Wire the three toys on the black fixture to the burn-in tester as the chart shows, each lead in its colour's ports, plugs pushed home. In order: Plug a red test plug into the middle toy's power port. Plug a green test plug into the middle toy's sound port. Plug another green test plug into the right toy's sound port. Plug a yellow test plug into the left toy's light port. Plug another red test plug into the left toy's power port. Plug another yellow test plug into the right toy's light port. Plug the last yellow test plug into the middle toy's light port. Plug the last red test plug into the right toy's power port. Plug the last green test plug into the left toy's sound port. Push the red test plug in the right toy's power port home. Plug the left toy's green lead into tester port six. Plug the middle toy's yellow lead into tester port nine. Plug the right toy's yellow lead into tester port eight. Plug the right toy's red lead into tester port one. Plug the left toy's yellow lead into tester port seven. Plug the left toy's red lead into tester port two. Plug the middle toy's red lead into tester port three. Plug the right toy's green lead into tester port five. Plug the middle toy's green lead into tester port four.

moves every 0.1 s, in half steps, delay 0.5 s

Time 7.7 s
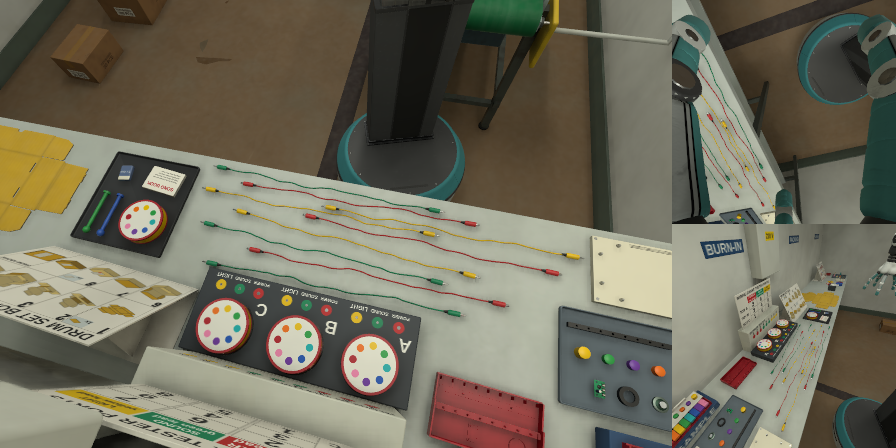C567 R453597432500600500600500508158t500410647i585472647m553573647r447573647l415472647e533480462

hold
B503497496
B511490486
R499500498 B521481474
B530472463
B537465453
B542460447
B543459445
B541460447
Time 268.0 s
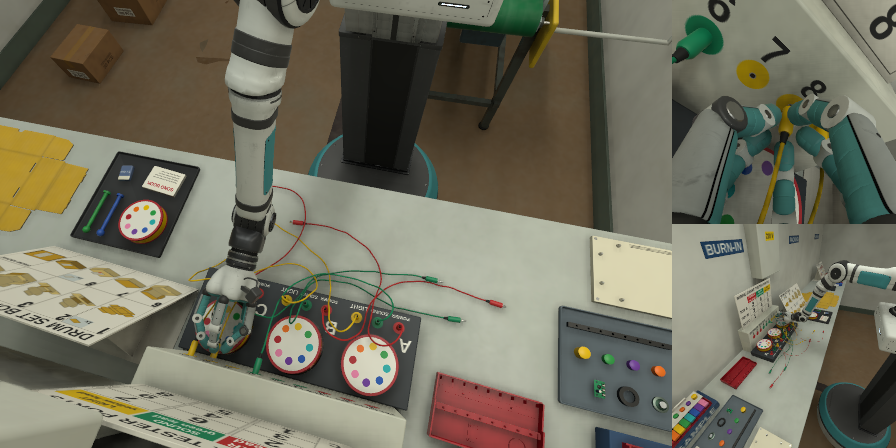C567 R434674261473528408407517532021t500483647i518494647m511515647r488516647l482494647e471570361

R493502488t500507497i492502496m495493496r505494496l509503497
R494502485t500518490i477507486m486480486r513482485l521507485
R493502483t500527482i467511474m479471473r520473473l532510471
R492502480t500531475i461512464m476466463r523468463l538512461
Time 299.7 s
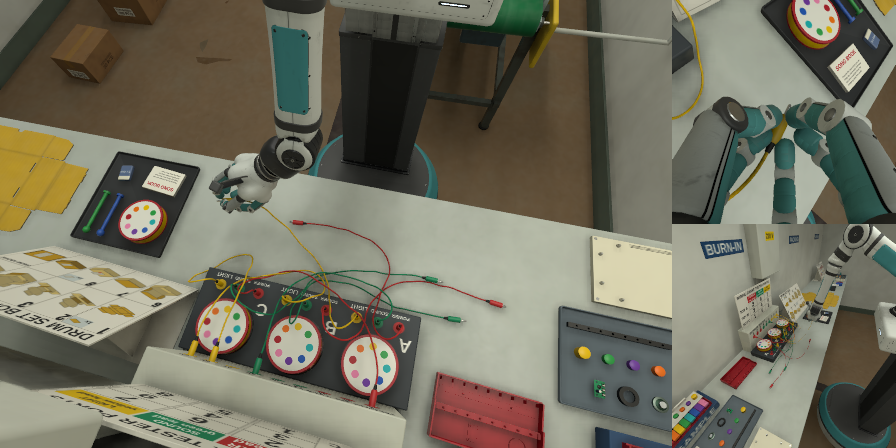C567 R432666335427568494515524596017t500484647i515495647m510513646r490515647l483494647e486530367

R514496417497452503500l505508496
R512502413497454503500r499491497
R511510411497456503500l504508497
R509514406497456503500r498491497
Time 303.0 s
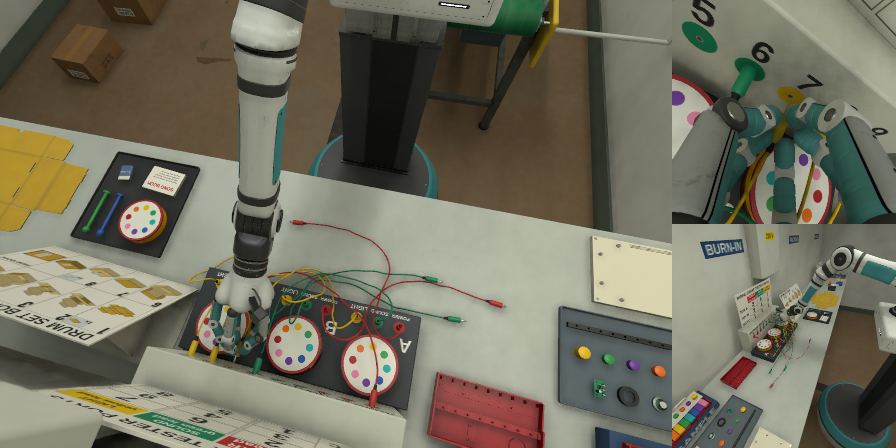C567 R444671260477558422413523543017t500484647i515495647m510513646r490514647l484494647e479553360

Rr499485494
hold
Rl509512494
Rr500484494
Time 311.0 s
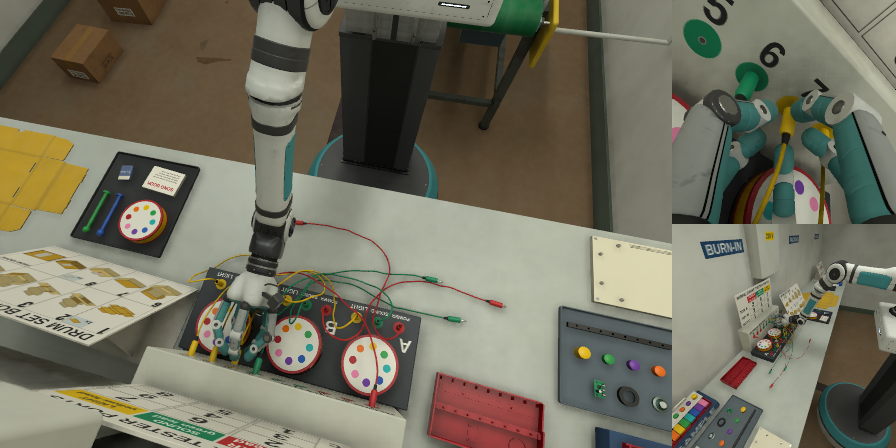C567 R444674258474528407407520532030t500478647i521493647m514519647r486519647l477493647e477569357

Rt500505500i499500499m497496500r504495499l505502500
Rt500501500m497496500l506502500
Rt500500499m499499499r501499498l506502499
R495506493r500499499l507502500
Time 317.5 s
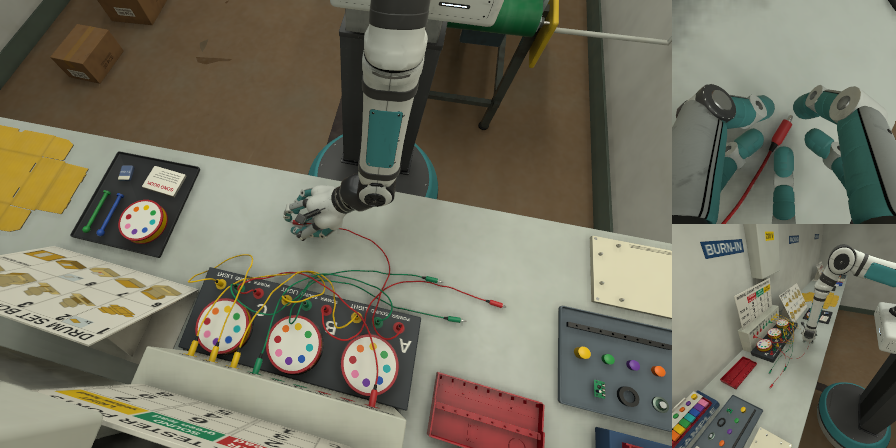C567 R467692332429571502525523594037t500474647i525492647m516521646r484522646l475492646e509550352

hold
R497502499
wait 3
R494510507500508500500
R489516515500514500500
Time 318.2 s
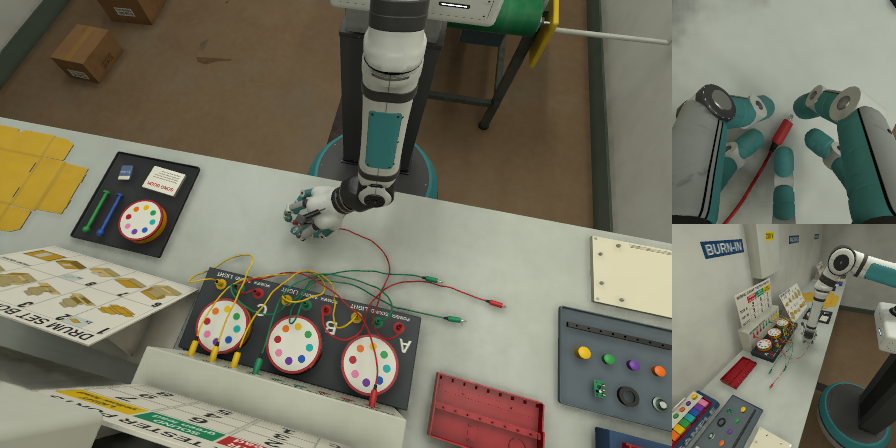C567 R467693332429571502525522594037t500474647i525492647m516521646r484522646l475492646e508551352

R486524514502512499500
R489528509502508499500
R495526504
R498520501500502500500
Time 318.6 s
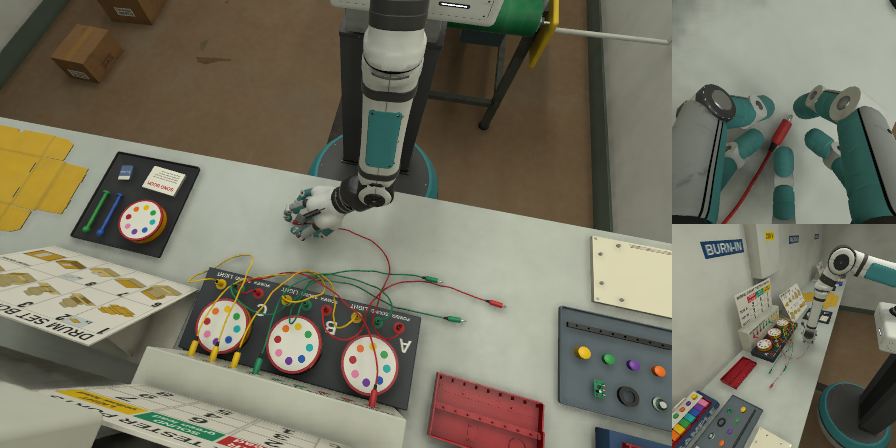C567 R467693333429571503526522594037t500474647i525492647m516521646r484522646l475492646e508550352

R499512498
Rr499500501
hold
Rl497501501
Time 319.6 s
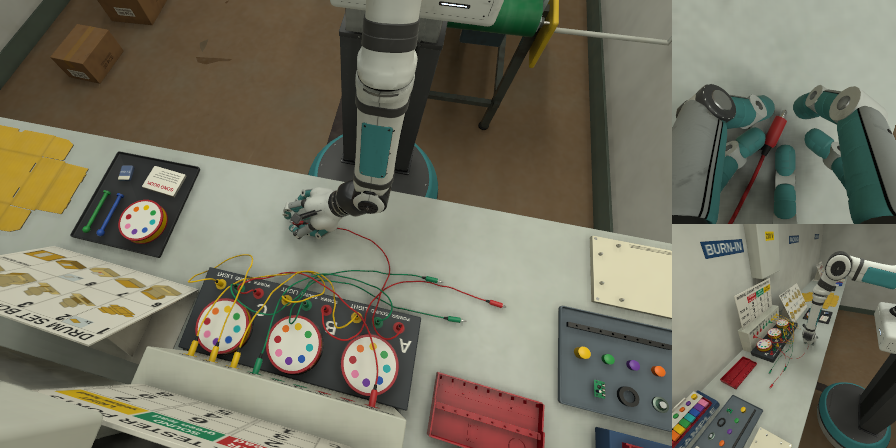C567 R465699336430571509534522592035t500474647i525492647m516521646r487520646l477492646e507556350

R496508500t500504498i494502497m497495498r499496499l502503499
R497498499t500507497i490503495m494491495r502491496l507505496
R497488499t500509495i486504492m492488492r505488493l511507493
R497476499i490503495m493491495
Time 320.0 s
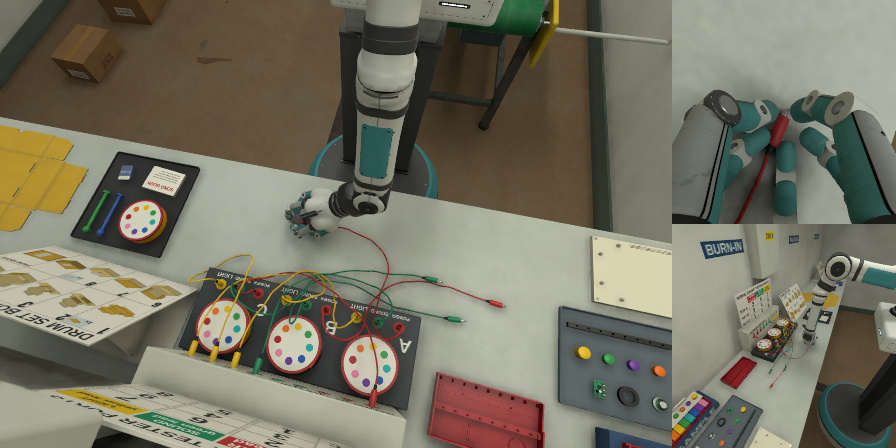C567 R465700336430571509534522592024t500479647i520493647m512517647r491517646l483493645e507557350

R500472500r504489494
R499478498t500504498l508507495
R497488497
R496496495
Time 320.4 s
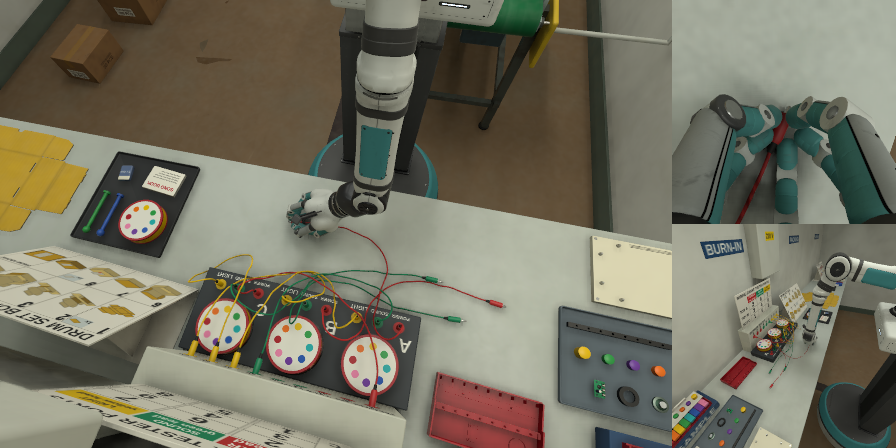C567 R465700336430571509534522592015t500485645i514496645m509512645r493515645l486492645e507557350

hold
hold
hold
R497478499499496498500t500506497i493503495m496494495r504488493l510507493
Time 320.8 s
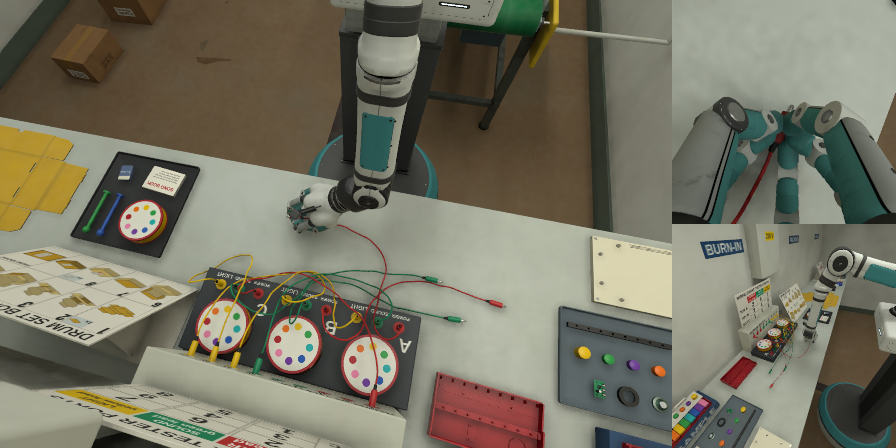C567 R465694336430571509534522592008t500488643i509496643m505508643r495514644l488493644e507552352

R499448498497490499500i492503495r505487493
R501420493498482501500
R507406484498474501500m496494496l510507494
R517414467496466502500i493503496r504488494
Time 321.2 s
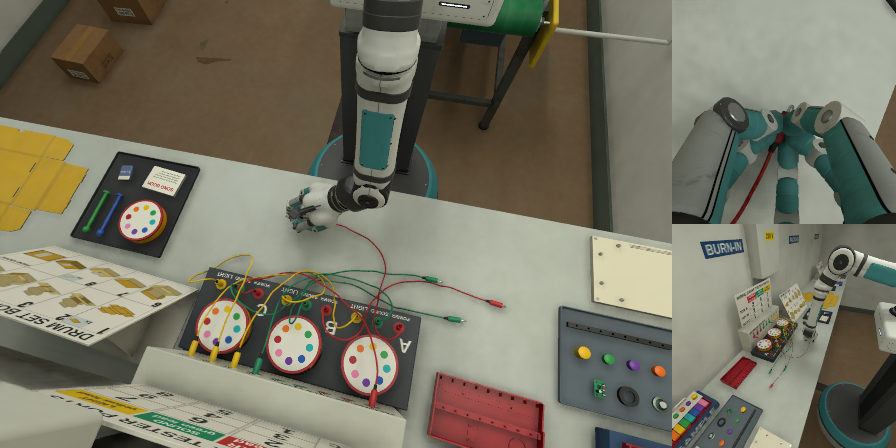C567 R465693336430571509534522592008t500488644i509496643m505507643r495514644l488493644e507551352

R529432449494460502500t500505497m496495496l509507494
R535448438494458502500t500495503i507499504m504506504r496500502l496502503
R538460435494456502500r495500502l495503503
R539468432494456500500r494500502l495503503
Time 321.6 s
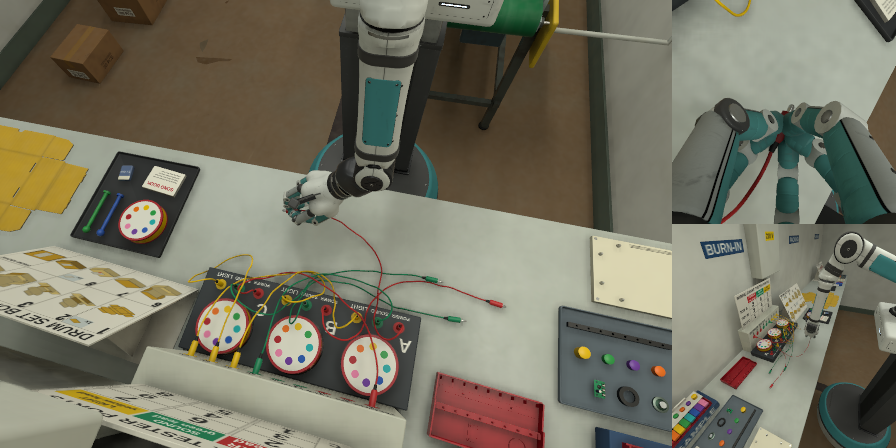C567 R466679335429571501524523594007t500488644i509496642m505507642r495513644l489493644e507540356

R539474426494456500500r495498501l497504501
R539480421494456502500r496497500
R537486416494456500500r498496499l500504499
R535494410494458500500r499495499
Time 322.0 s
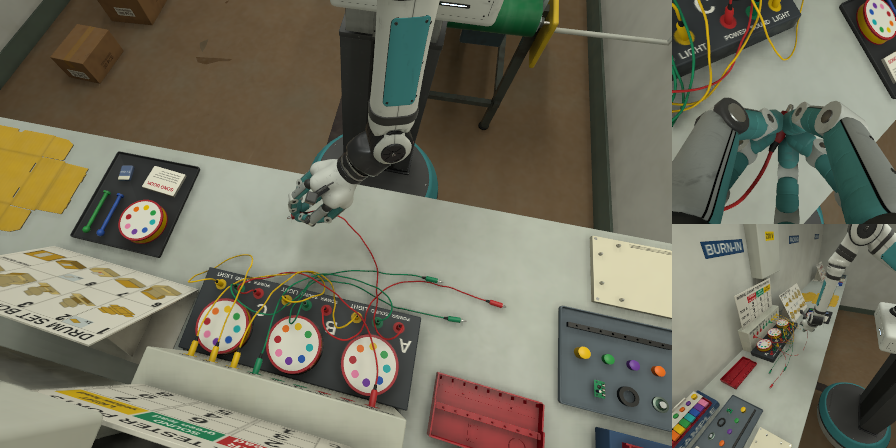C567 R472665325431569480498527596009t500488644i510496643m506508643r495514645l488493645e512525364

R531502407494460500500r500495498l502504498
R528512404496460500500r500494498l503504498
R527518401496462500500l504505498
R525520397494464500500r501494497l504505497
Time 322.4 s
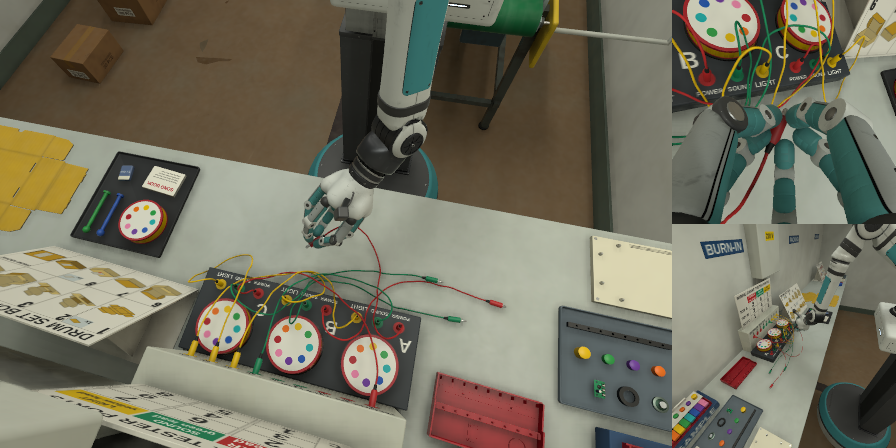C567 R482658309441567455467530589018t500484647i515495646m509513646r489516648l482494648e514520367

R525522393494466500500l505505497
R521528392496468500500r501493497
R516532396496470500500l504505497
R504538410496476500500l504506497
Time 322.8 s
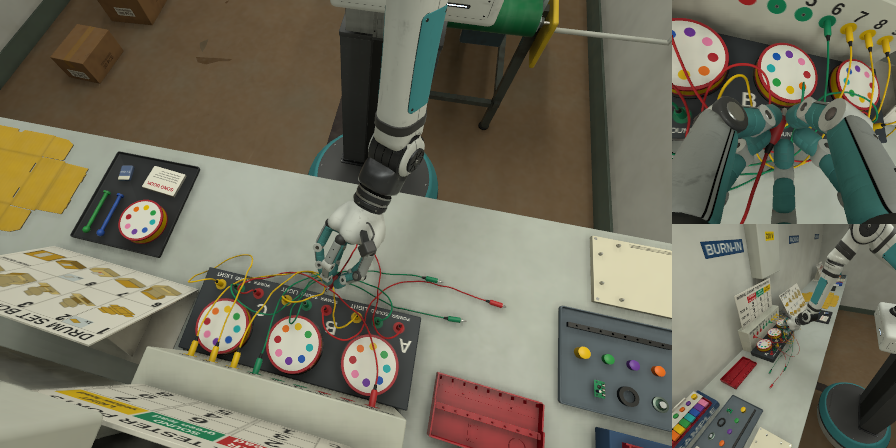C567 R491657286459565435438533572018t500483647i515495646m509513646r489515648l482494648e513523365

R496540426497484499500r500493497l505506497
R492536447497490499500
R488528466r500492497
R491516482499498498500l504507498
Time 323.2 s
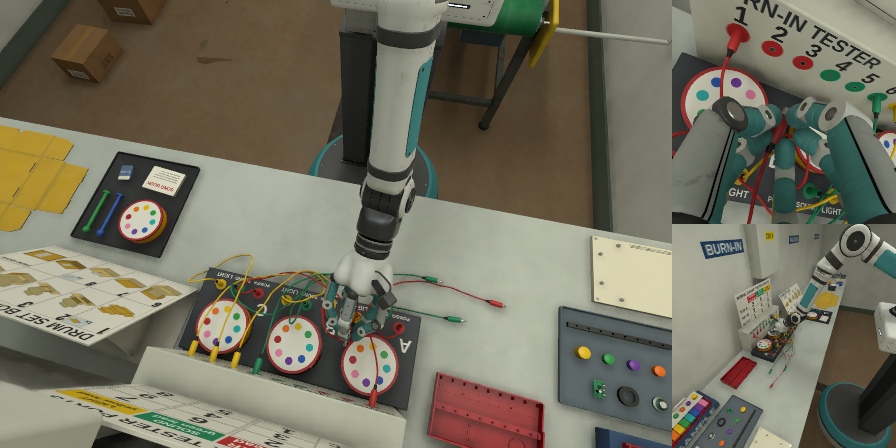C567 R497661266474562426424534555017t500483647i516495646m509513646r490515647l483494647e511534359

Rr499492498
R495506498499500498500
Rr499491497l504508497
Rr499491497
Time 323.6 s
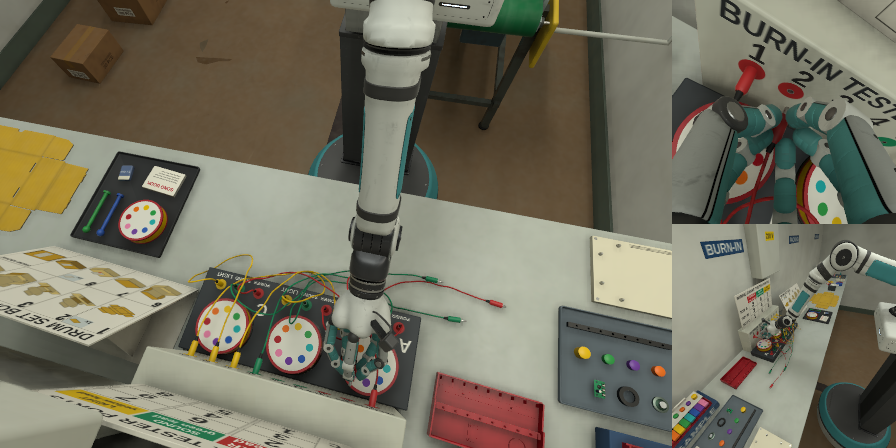C567 R498668250484561422417534544017t500483647i516495646m509513646r491515647l484494647e509546353

hold
hold
R496502491502498499500r498491497l504509496
R494502485504498498500
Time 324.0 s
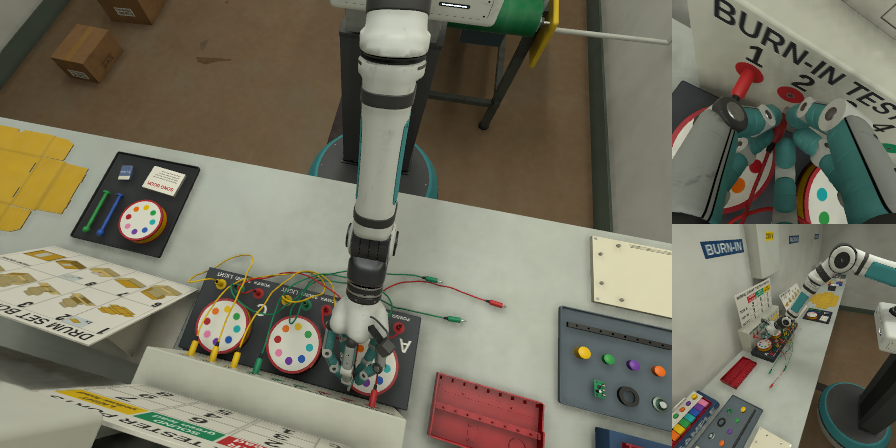C567 R498670248485561422417535544017t500483647i516495646m509513646r491514647l484494647e508549352

R493502483504498498500r498490496
R495504487
R494502490
R494502490l504510496
R494502490r498490496
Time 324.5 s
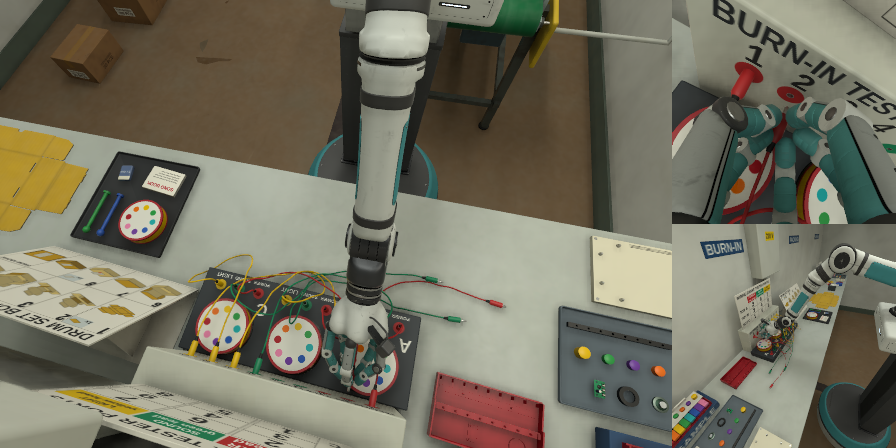C567 R498670248485561422417535544017t500483647i516495646m509513646r491514647l484494647e508549352

R495504493r497489496
R495504493
Rl505510496
hold
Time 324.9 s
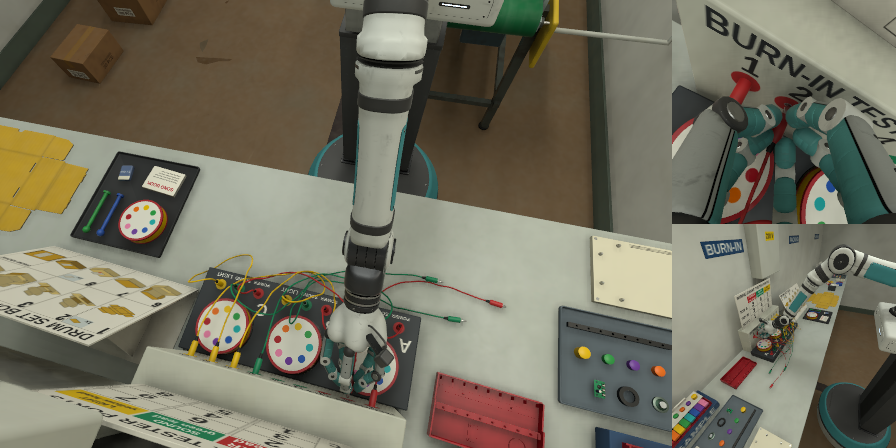C567 R497670245486562423417534543016t500483647i516495646m509513646r491514647l484494647e507550352

Rl506510496
Rr499488496
R497502497494502500500l507511496
R497500499488502503500
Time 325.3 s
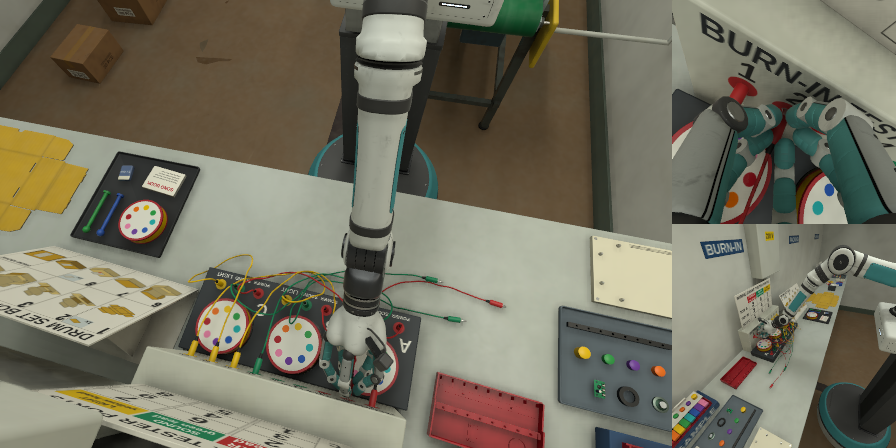C567 R497670244486563423417534543017t500483647i516495646m509513646r490514647l483494647e507551352

R497500497484500504500
R493500494482500503500r499487495
R493502494486502502500
Rl508511495
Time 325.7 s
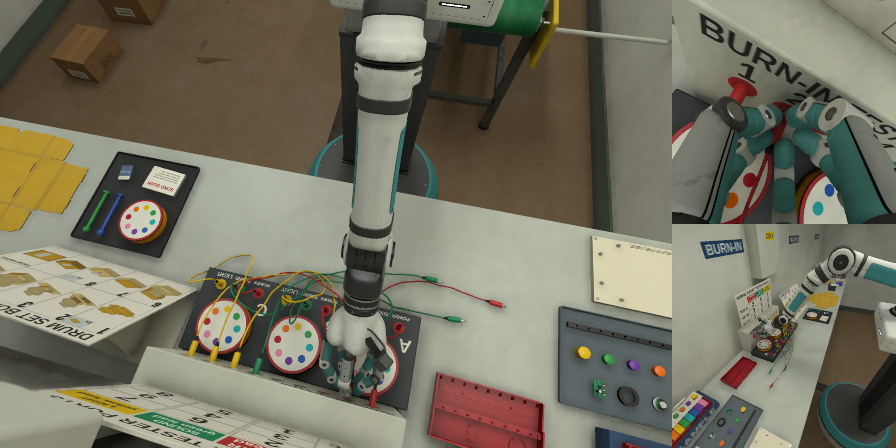C567 R497670244486563423417534543017t500483647i516495646m509513646r490514647l483494647e507551352

R495502493496500502500l508511494
hold
Rr500486494l509511494
hold
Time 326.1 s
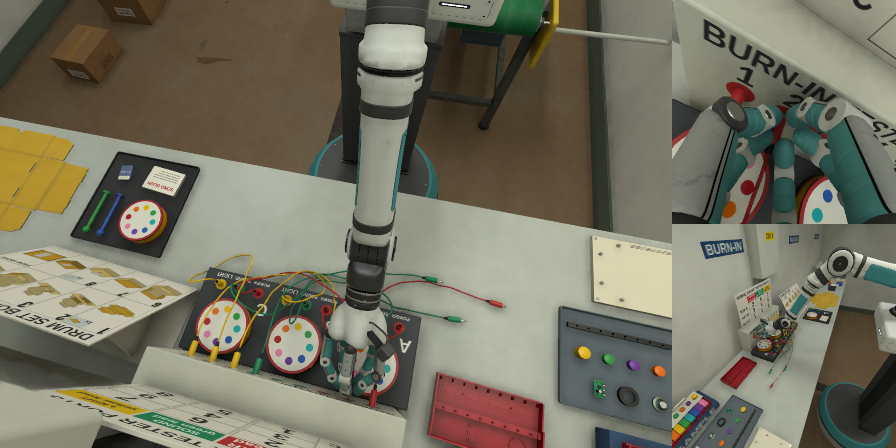C567 R497669244484553417416537540017t500483647i516495646m509513646r490514647l483494648e508552351

Rl509511493
R495504489
R495504487l510511493
R494504485r500485494
Rl510512493
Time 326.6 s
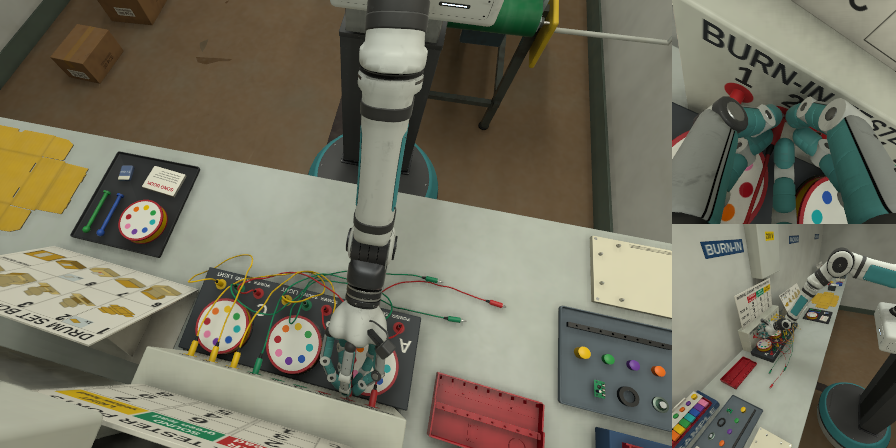C567 R497669244483551416416537540017t500483647i516495646m509513646r490514647l483494648e508553351

R495502487
R494500485r500485493
hold
Rl511512492
R493502488
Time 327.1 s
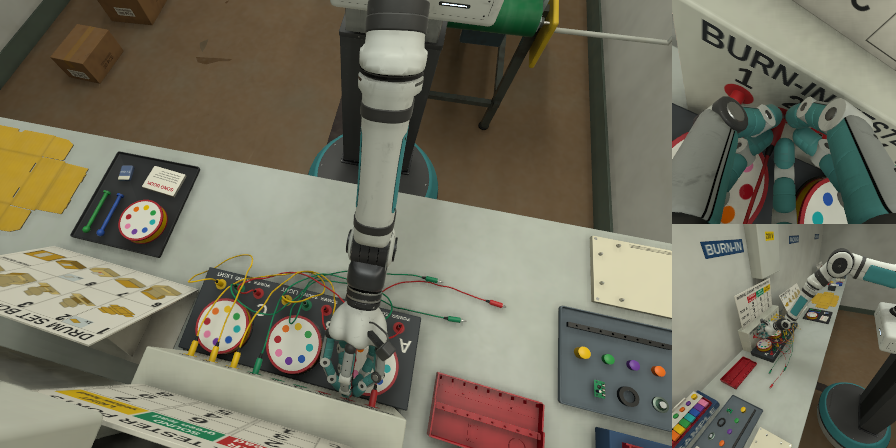C567 R497669243483552416416537540017t500483647i516495646m509513646r490514647l483494647e508554351

Rr500484493
R495500487
Rl511513492
hold
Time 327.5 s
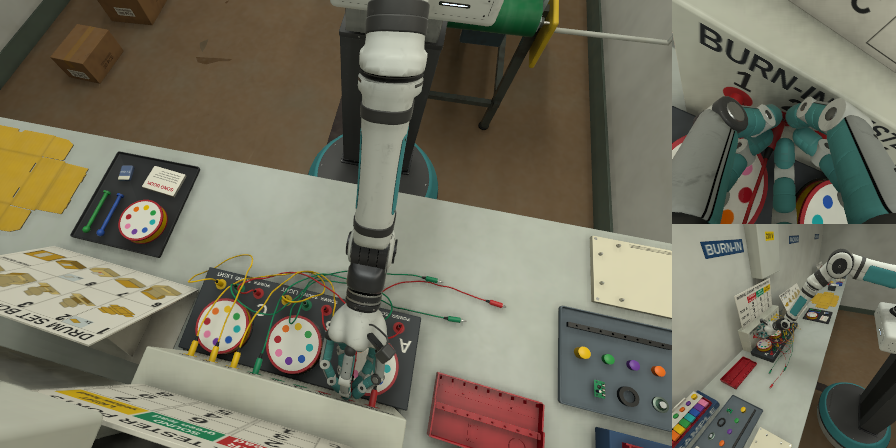C567 R496669242483552416416537540017t500483647i516495646m509513646r490514647l483494647e508554351

hold
Rr500483493l512513492
hold
R494502490
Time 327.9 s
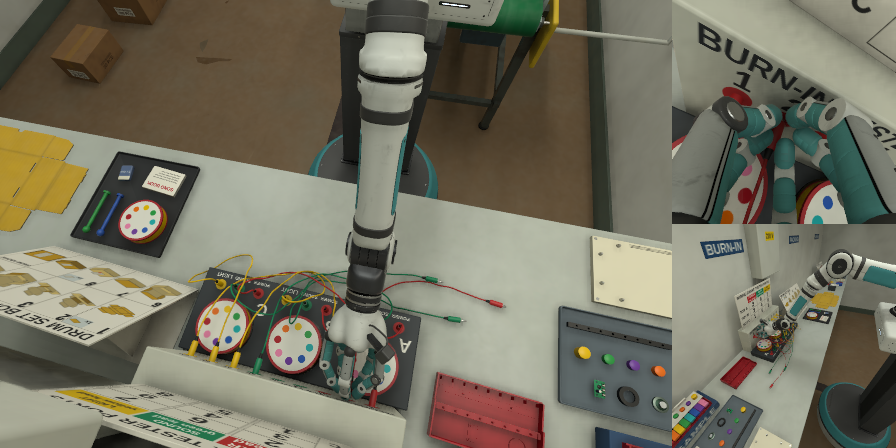C567 R496669242483552416416537540017t500483647i516495646m509513646r490514647l484494647e508554351

R493502488
R491502489l512514492
Rr500483492l512514491
R493502488
Ri501499501r500482492
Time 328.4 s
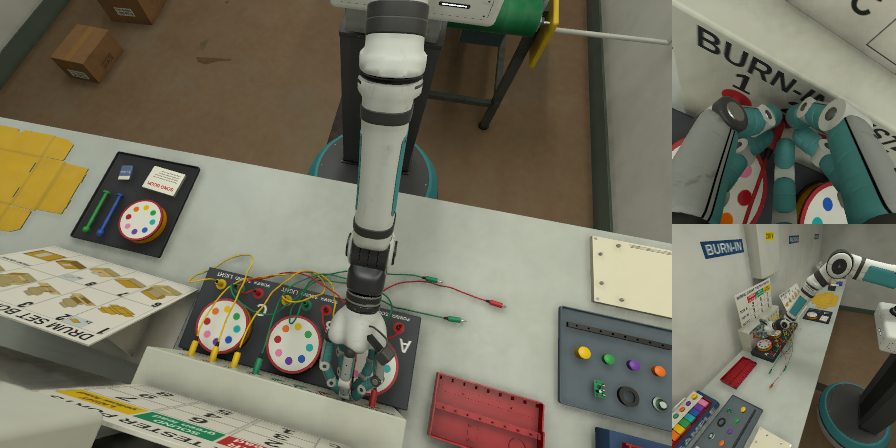C567 R496669242483552416416537540017t500483647i515495646m509513646r490514647l484494647e508554351

R493500488i502499502
hold
R492500486i503499502l513515491
hold
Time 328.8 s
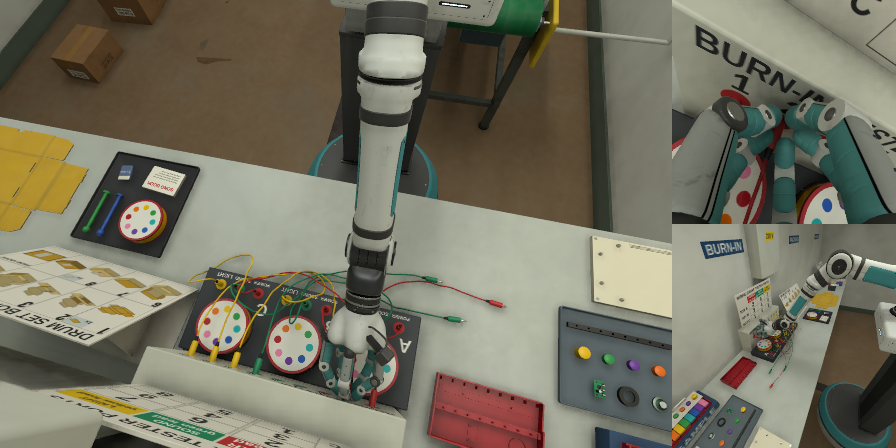C567 R496669242483552416416537540017t500483647i514495646m509513646r491514647l484494647e508555351

Ri505498502r499482492
hold
Ri506498503l513516490
hold
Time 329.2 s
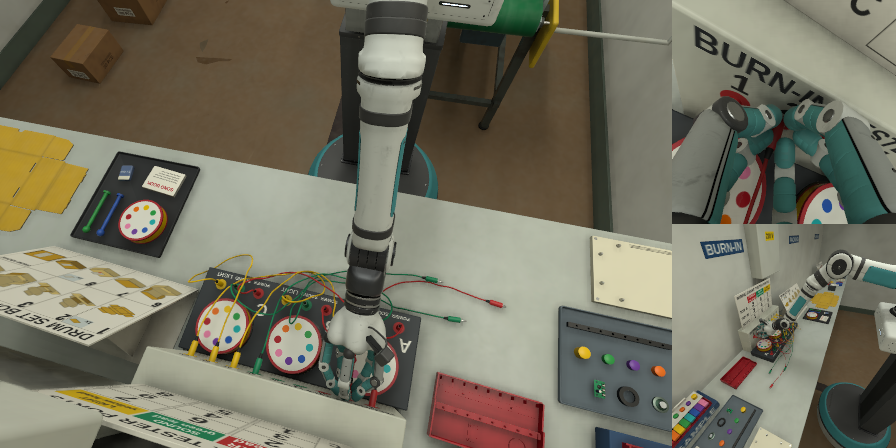C567 R496669241483552416416537540016t500483647i513496646m509513646r491514647l484494647e508555351

R496504500500500500500t500499500i508497503m501502500r498483492l511515490
R496502500496500502500t500495500i513496503m504505501r495487493l507514491
R496498500493500503500t500492500i517494502m505507500r492490493l502513491
R498496505487500505500t500492500i520494503m505507501r490493494l500513492
R499496513481500508500i520494503m503504500r490494494l500512492
R502502521480500510500i518494504r492494495l501512494
R503512524479500511500i512496502m501501500r493498499l498508497
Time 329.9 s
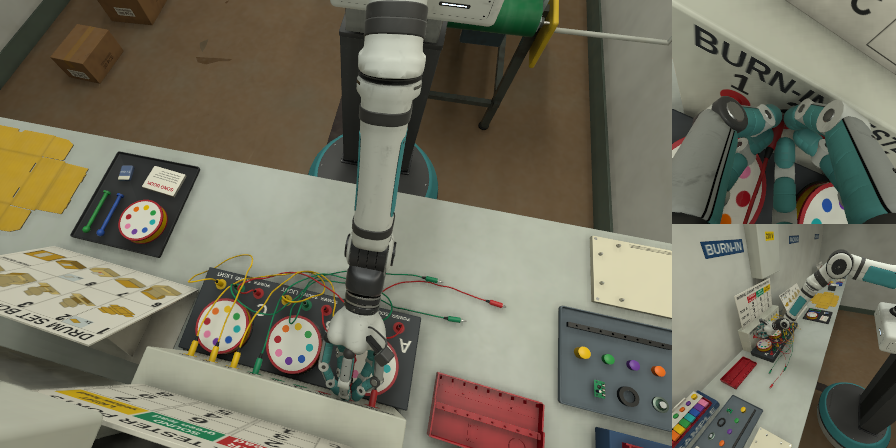C567 R496669241483552416416537540017t500483647i514495646m510514646r491513646l484493647e508555351

R503520518480500510500i496501500r499504503l496495504
R502526510486500508500i490503499r501505504l496492505
R503526501r502505504l495491506
R503526497i494502499r505506503l493492505
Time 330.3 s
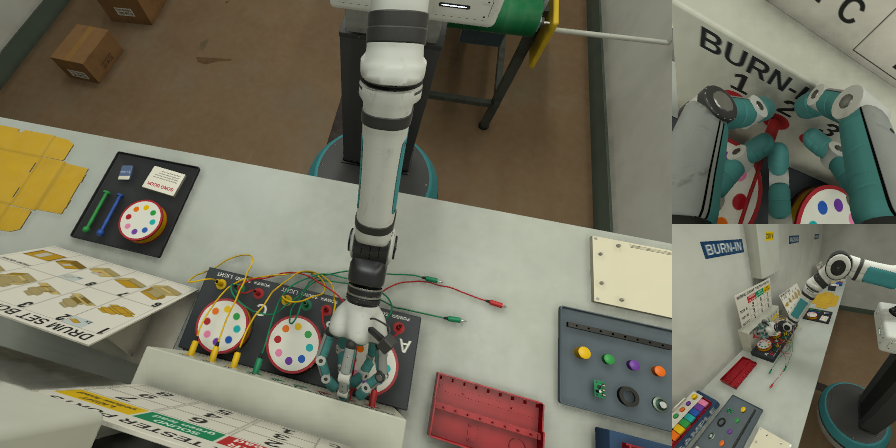C567 R496668243481543412415537536030t500475647i526492646m514520647r485513643l482498642e508555350

R501524491i497501499r504505502l491493506
R498522486r504504501l488493507
R497516482l485494508
R496510480l482493509
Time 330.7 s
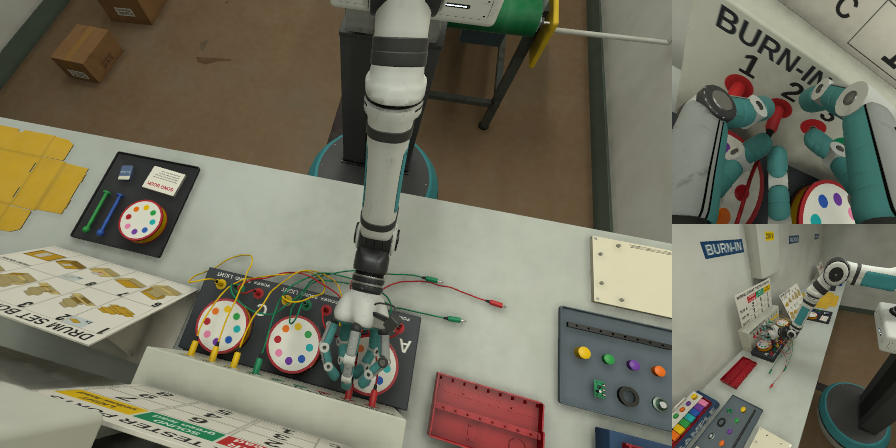C567 R497670247478528407412535531035t500474647i529490648m515521647r481517645l481496643e509561349

Rr499499500l490498503
Rr498498499l501502498
Rl505504497
Rl505504497
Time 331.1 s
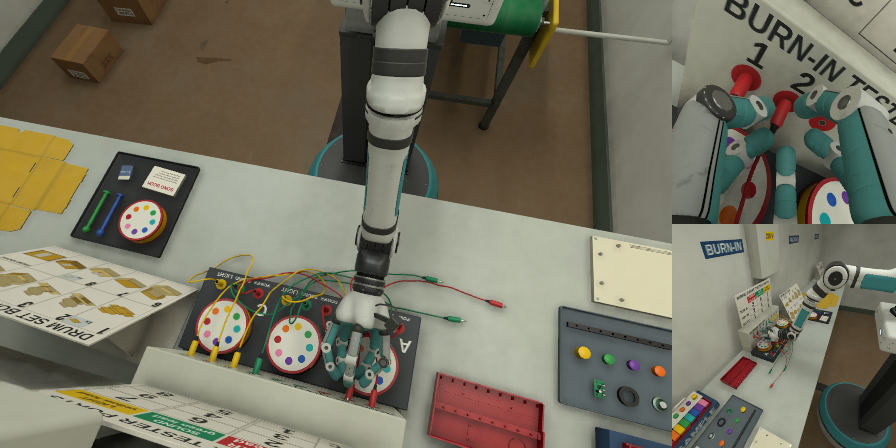C567 R498673247478528407412535531036t500474647i525492647m515521647r486523648l485493643e510565349

Rt500501500m499499500r501498500l504502499
Rt500505500i496502500m497496500r503496500l506502499
Rm497495500r503495500
R497504497t500505500i495502500m497495500r503495500l505502500
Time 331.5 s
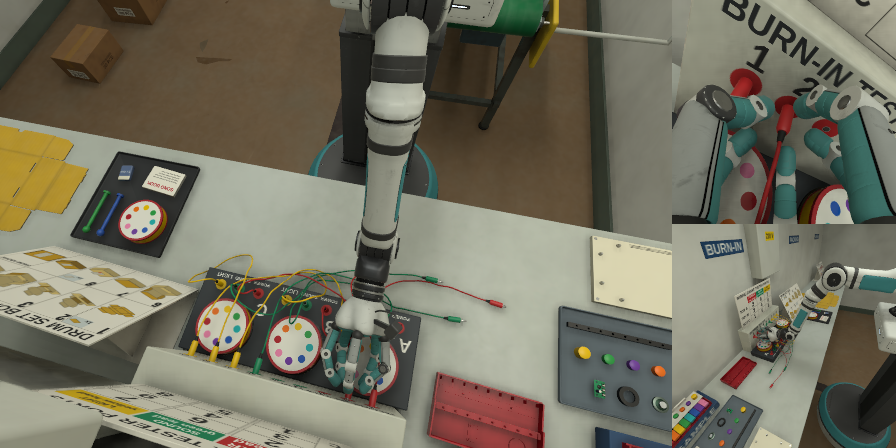C567 R497674244478529407412535531036t500474647i525492647m515521647r486523647l470489649e510567348

Rt500505500i495501500m497495500r503495500l505501500
Rt500505500i495501500m496495500r503495500l505501500
Rt500505500i495501500m496495500r503495500l505502500
Rt500505500i495502500m496495500r504495500l505502500
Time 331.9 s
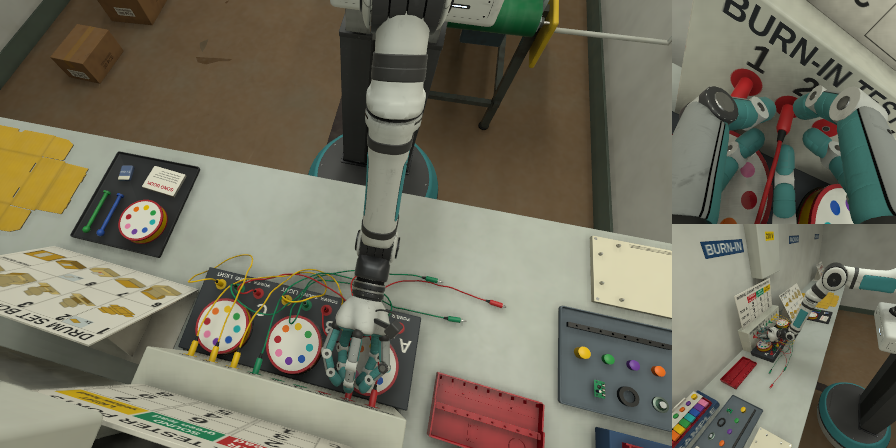C567 R497674245478528407412535531031t500477647i524492647m514519647r486520647l477493647e510567348

Rt500505500i495502500m496495500r504495500l505502500
Rt500505500i495502500m496495499r504495499l506502500
Rt500501500i494502500m496494500r501498499l506502500
R495504493t500500499i494502499m499498498l501500499
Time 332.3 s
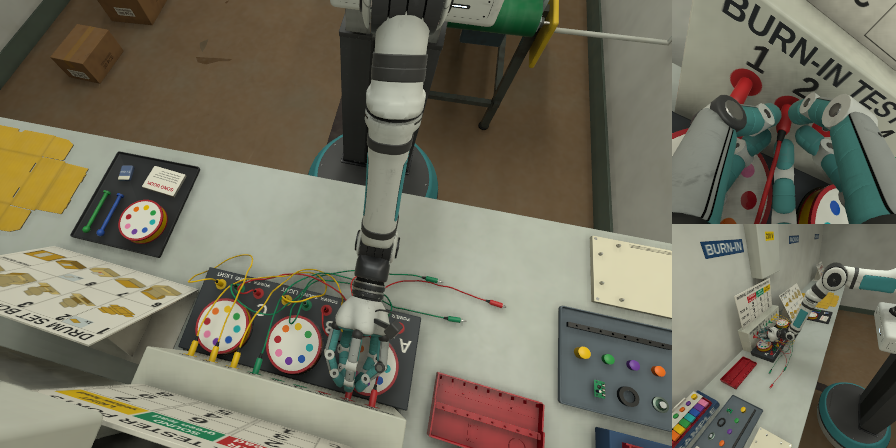C567 R497674245478528407412535531018t500483647i518494647m510514647r490514647l482494647e510567348

R495502489i496501499m499498498
R495502487t500512494i486505491m490486489r510486491l516505490
R495500487t500523486i473509478m481474477r519475478l531510478
R495500487t500531477i463512464m475466462r525466463l541513463
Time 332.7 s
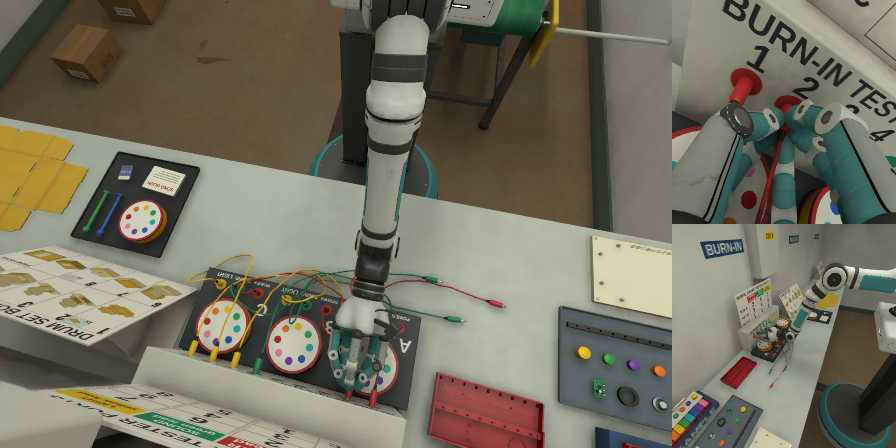C567 R497674245478529407412535531009t500487648i513496647m507509648r492510648l487496648e510567348

R496500484r525467463
hold
Ri465511466
hold
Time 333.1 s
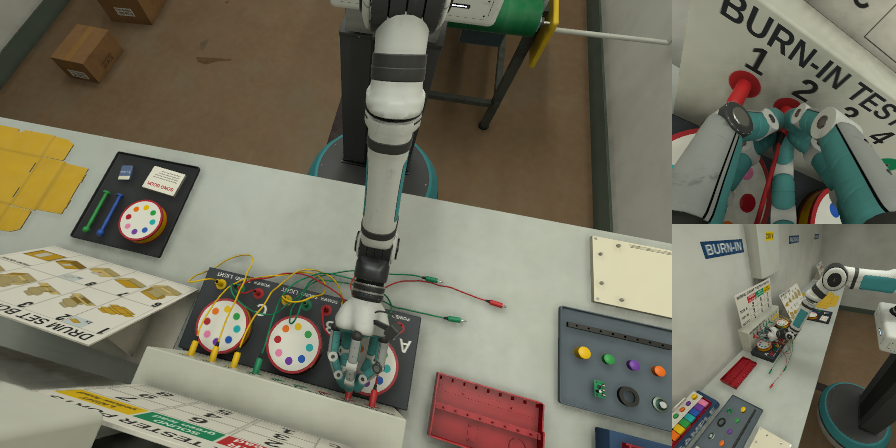C567 R497674244478529407412535531007t500488647i510497647m506508647r492509647l487496647e510567348

R495502489
hold
R495502487
R494502485
R495500483
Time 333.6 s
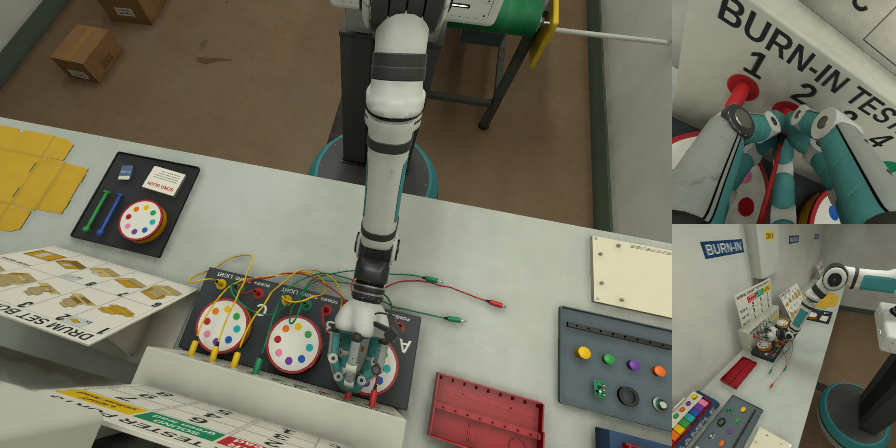C567 R497673243478529407412535531005t500490646i509498645m505508647r493509647l488497647e510567349

hold
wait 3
R496502495t500527480i467510469m478468465r524469466l538512466
R497502493t500514489i481506483m487481481r515481481l523507481
Rt500495498i503498497m502502496r500501496l500499496
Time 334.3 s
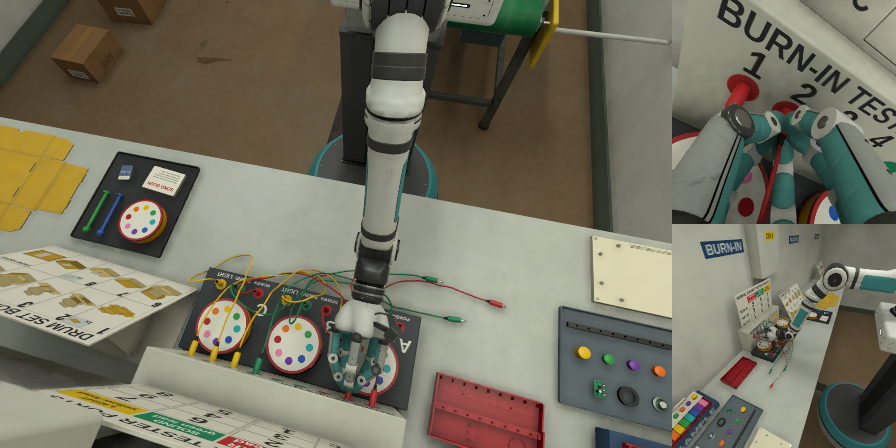C567 R497673243478529407412535531005t500490646i509498645m505508647r493509647l488497647e510567348

R498502494t500485501i515494501m510513500r492512500l487495500
Rt500484502i517494502m511514501r491513501l486495501
R499502503t500487502i515495503m510513502r491514502l485495502
R500504511t500496501i506498502m504505501r496506501l494498501
R502502514r500501500
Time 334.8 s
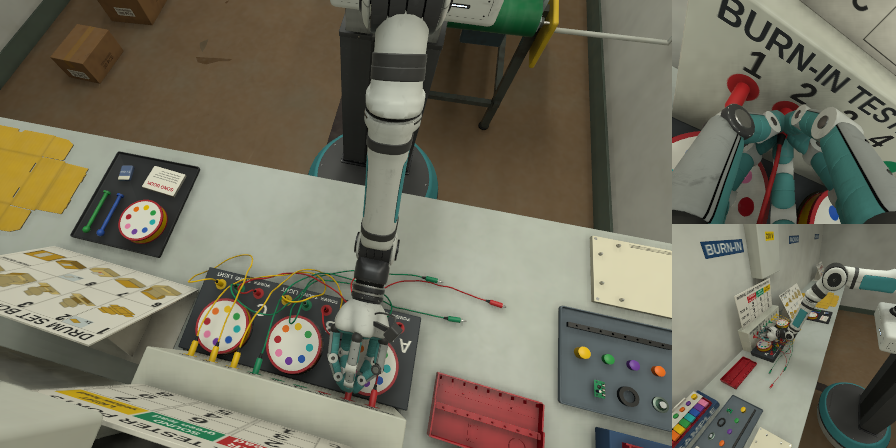C567 R497673243478529407412535531005t500489646i509498645m505508647r493509647l488497647e510567348

R502498514t500501500
R501492513m499499500r501498500
R499484509
R498478505
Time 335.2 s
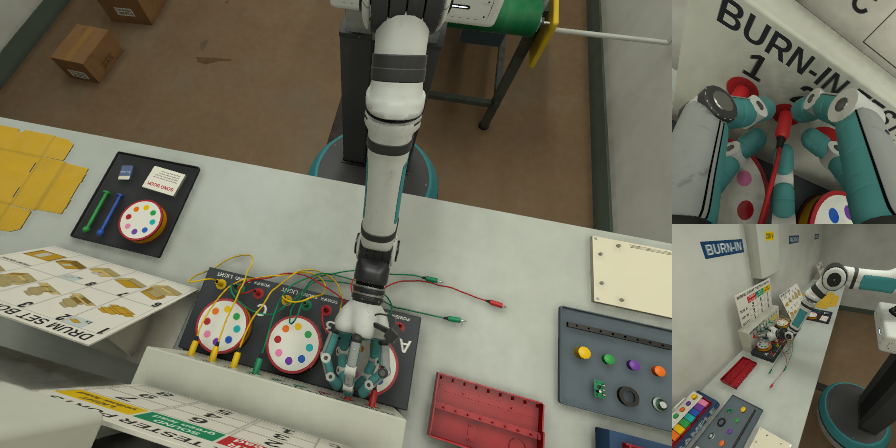C567 R497673243478528407412535531035t500474647i524492646m515520646r485520646l476492646e510566348

R495474504i499500500l501500500
R494470502
R498470505
R500470511500498500500
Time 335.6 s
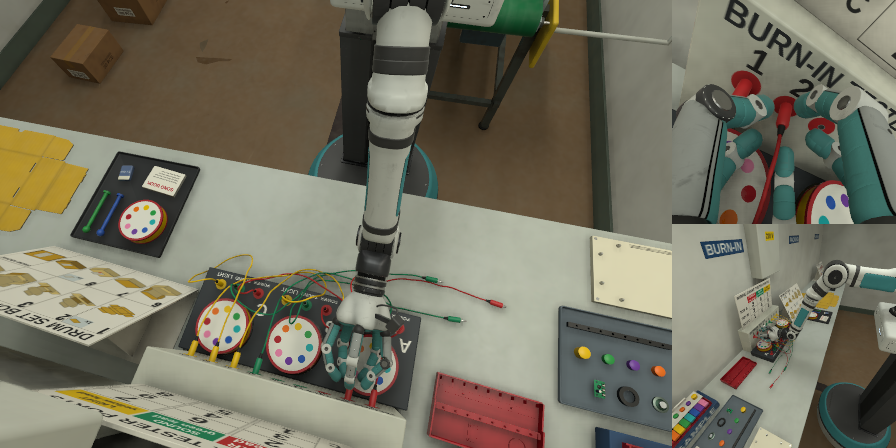C567 R498672246478528407412535531037t500473647i526492647m516522646r484522646l474491646e510563349

R506466521503492501500
R517462532503486503500
R540466540506476504500
R561474544509468507500
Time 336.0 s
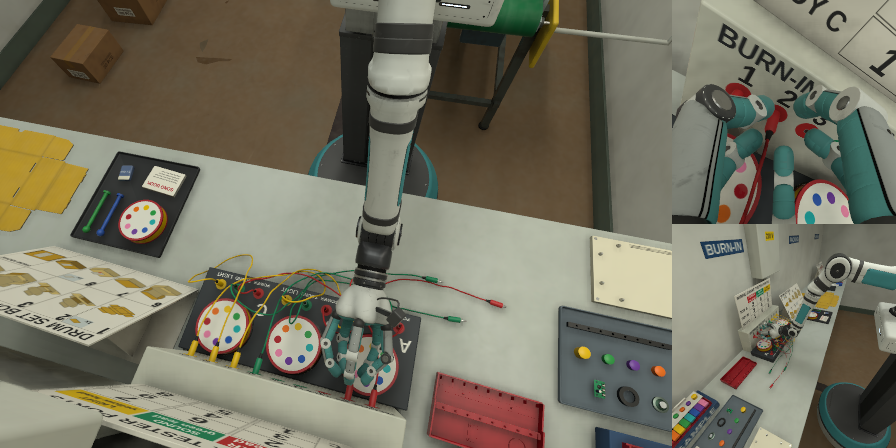C567 R498666248478528407412535531036t500474647i525492647m515521646r485521647l474492647e510557350

R574482543512464508500
R579488541512462508500
R579494541511462506500
R579498539511462506500
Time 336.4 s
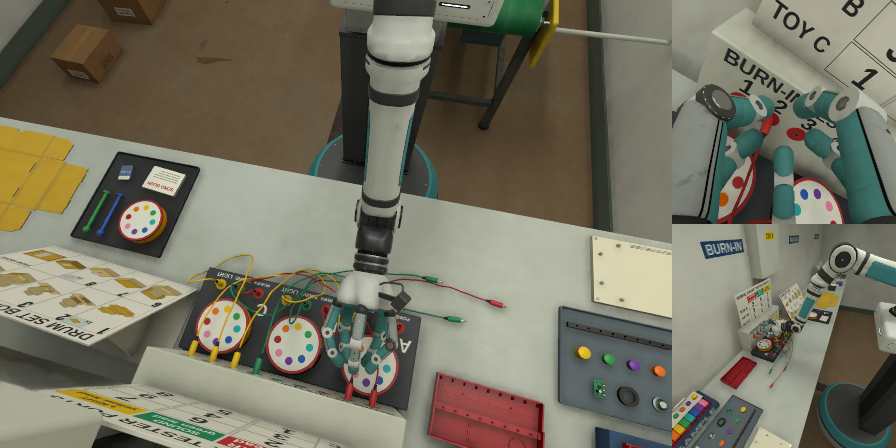C567 R501657254483529406410534527036t500474647i525492647m515521646r485521647l475492646e509546353

R579506535512462508500
R579512530512460508500
R578522527514458507500
R574528524514460507500
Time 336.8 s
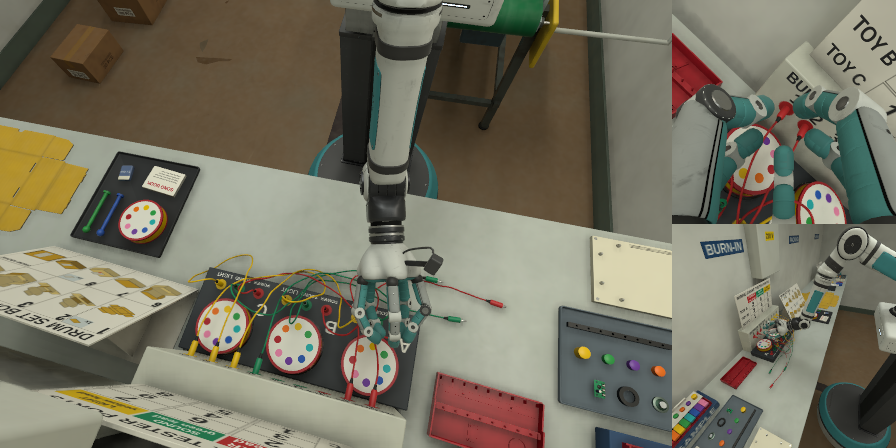C567 R517651264505537407404527505036t500474647i525492647m515521646r485521647l475492646e511535358

R573538520512460508500
R570548519512460508500
R567554516512460508500
R567556516512460508500
